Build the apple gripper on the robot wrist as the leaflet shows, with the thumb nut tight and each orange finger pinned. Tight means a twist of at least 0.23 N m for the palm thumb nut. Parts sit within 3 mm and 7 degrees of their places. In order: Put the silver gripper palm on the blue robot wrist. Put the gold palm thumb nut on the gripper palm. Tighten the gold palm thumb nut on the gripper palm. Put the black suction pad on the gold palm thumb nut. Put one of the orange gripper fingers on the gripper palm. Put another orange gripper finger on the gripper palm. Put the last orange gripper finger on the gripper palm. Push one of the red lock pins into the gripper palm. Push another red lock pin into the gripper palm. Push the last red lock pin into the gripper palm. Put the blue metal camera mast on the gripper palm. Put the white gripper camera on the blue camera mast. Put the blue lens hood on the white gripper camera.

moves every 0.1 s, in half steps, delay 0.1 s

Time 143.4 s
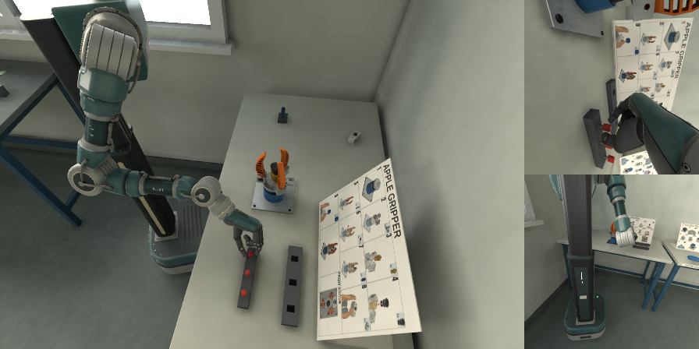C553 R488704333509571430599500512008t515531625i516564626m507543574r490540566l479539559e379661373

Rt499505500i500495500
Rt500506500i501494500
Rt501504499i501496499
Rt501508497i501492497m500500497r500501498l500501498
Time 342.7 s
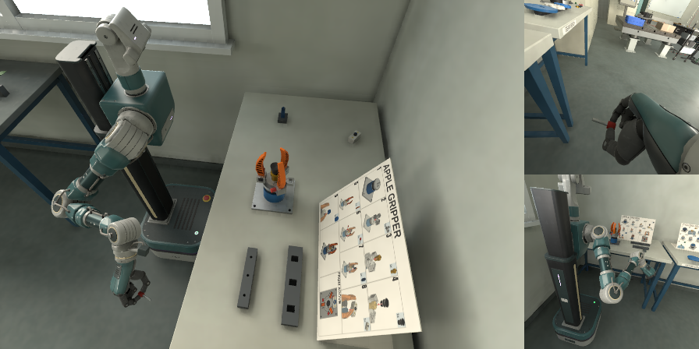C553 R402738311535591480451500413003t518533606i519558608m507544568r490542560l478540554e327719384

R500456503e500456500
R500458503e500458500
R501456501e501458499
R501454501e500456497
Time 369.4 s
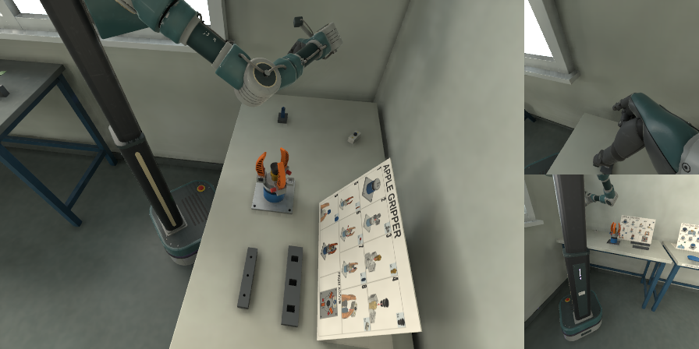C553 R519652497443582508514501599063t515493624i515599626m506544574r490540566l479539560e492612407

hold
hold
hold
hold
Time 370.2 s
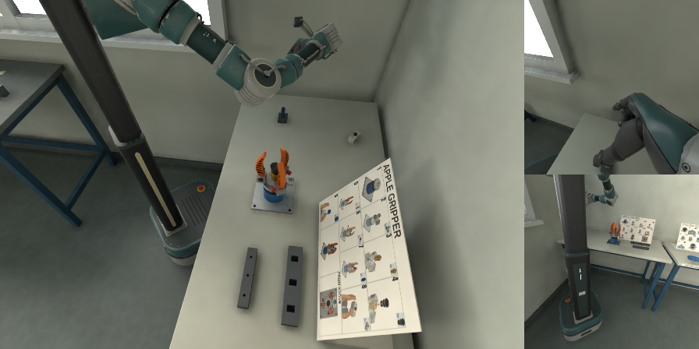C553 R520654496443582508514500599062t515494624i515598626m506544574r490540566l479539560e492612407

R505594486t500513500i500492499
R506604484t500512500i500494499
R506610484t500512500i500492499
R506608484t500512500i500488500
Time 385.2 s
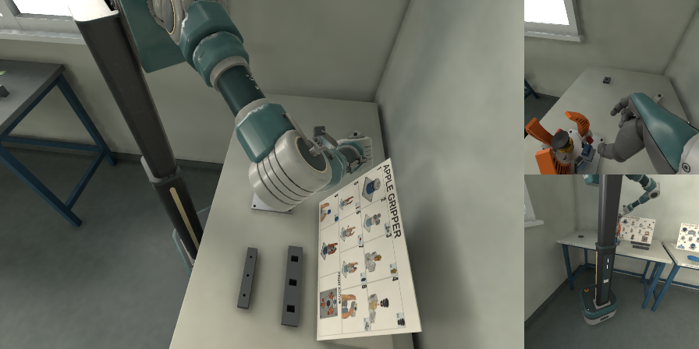C553 R534671401447584512525502597047t515504624i515589625m507543572r490540563l479539557e508593321

R572490578497516492500i500502500
R570494578497516492500r500500501
R567496578497514492500
R568498577497514492500
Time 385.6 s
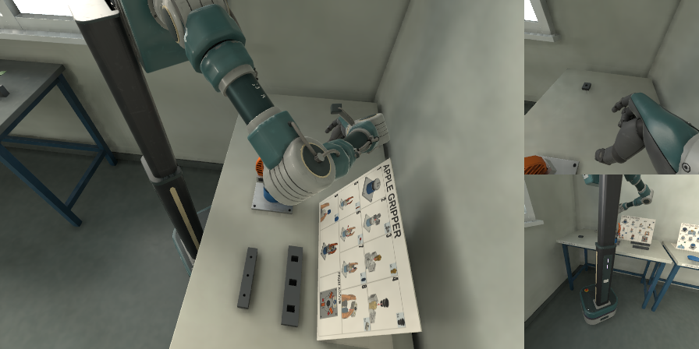C553 R551669418453587516536503593053t515500624i515593626m507543574r490540566l478539559e514605332

R571500574497516492500e536534565
R569506575498518490500e535530566
R567514576498518490500e532530572
R561528573497516492500
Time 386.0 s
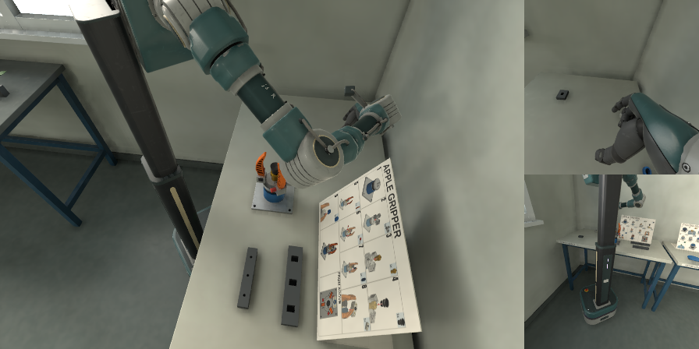C553 R565670432459589518546503589053t515500624i515593626m507543574r490540566l478539559e520610343

R559540569497516492500
R556556561497518492500
R553570555497518492500
R547582550498516490500
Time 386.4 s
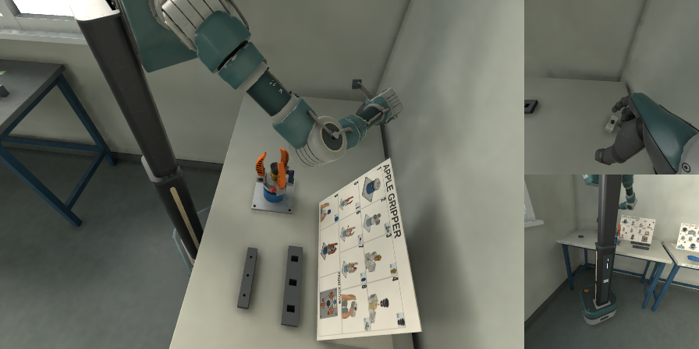C553 R579679447465592521556503583053t515500624i515593626m507543574r490540566l478539559e526617361

R541586544498514490500
R532576536497512492500
R523560528497510495500
R509540514498506496500
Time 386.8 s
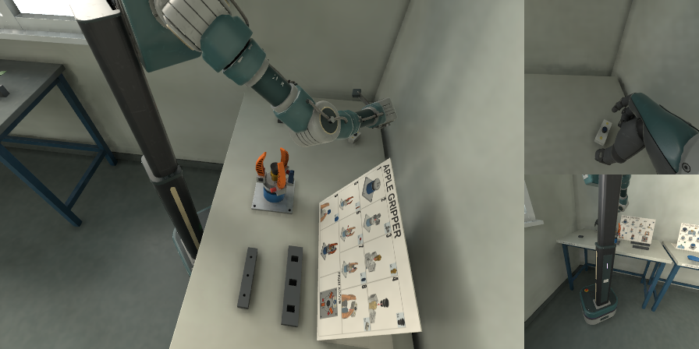C553 R590696458472593522564501576053t515500624i515593626m507543574r490540566l478539559e527622382

R500522503
R497510497
hold
hold
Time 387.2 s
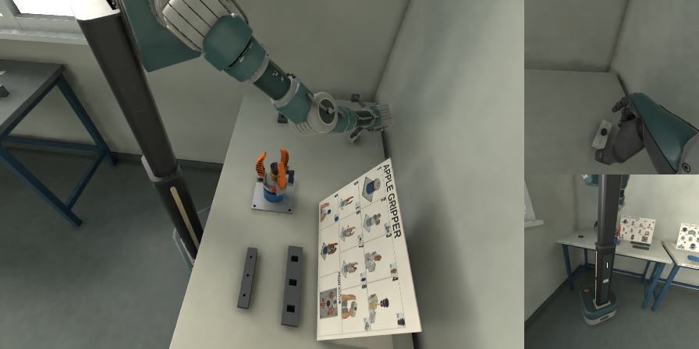C553 R592702459474594522566501575053t515500624i515593626m507543574r490540566l478539559e527622389

R494498500
hold
hold
hold
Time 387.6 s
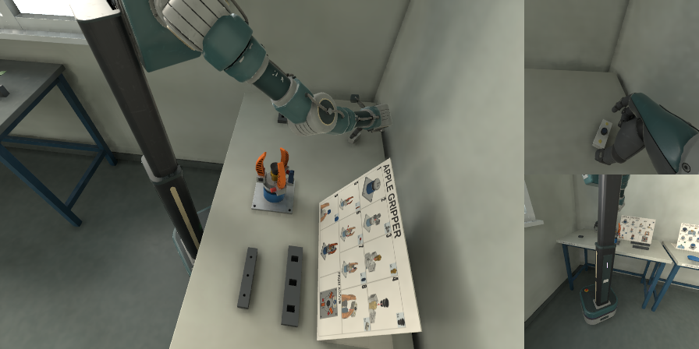C553 R591702459474594522566500575053t515500624i515593626m507543574r490540566l478539559e526623389

hold
hold
R496496499
hold
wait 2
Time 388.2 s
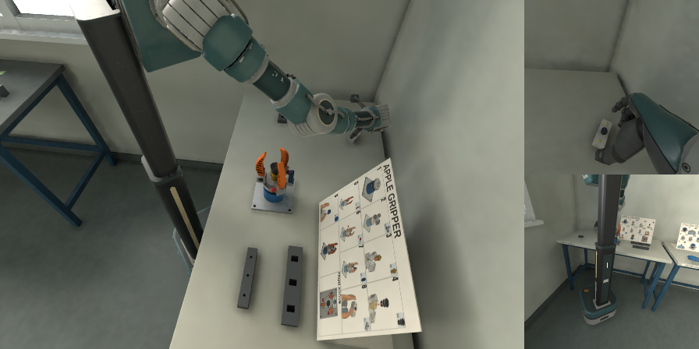C553 R591702459474594522566500575053t515500624i515593626m507543574r490540566l478539559e526623388

R496516502500502500500
R493536502
R490536505500502500500
R492524503
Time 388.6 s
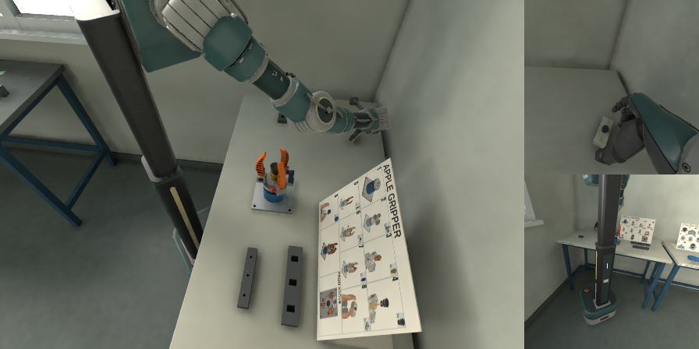C553 R591707459474594523567501574053t515500624i515593626m507543574r490540566l478539559e526623394

R493514499
R493510499
hold
hold
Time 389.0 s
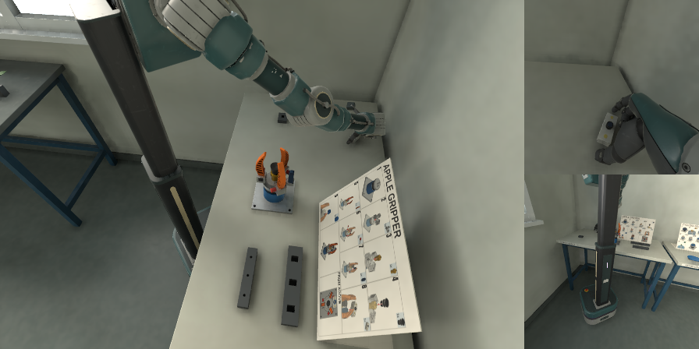C553 R590711459474594523567501574053t515500624i515593626m507543574r490540566l478539559e526623398

hold
hold
R494498500t500506500i500495500
R494498500500502497500
R495498503t500506500
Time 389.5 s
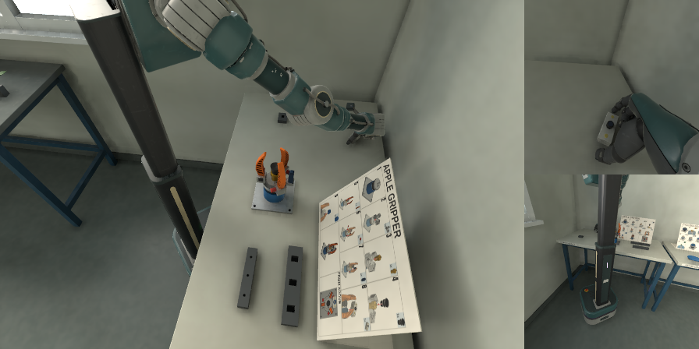C553 R590711460475594523568500573047t515504624i515589626m507543574r490540566l478539559e525623397

R494498500t500505500i500496500
Rt500505500i500496500
Rt500505500i500495500
Rt500504500i500495500
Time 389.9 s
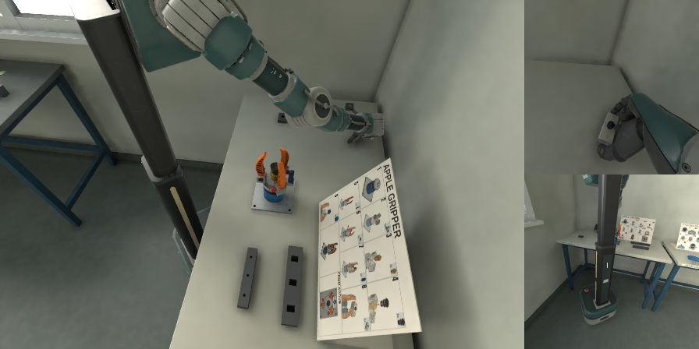C553 R590711460475594523568500573039t515510624i515584626m507543574r490540566l478539559e525623397

Rt500504500i500495500
Rt500503500i500495500
Rt500499500i499500500
Rt500503500i500496500m500500499
Rt500508499i500492499m500500497r500500497l501500497
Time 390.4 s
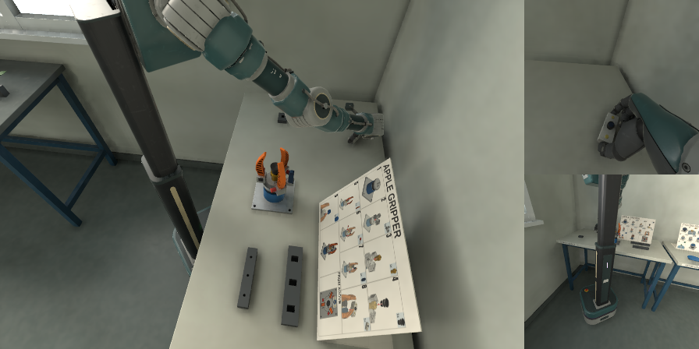C553 R590711460475594523568500573036t515512624i515581626m507543574r490540566l478539559e525623397

Ri501492499
Rt501510499i501491499m500500497r500500497
Ri501491499m500500497r500500497l501501497
Rm500500497
